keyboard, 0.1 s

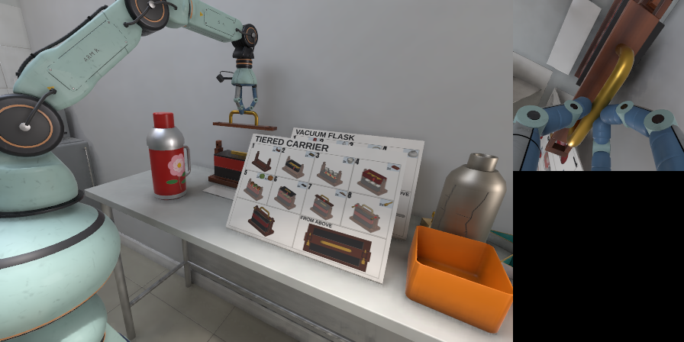R -46 67 928, 1 100 0, 50 0 87, 8, tips 0 -16 147, 6 7 142, -6 7 142. Base. Camera 1238, 1 32 95, 100 -3 0

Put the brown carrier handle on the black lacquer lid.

> a4 f17 w13 x8
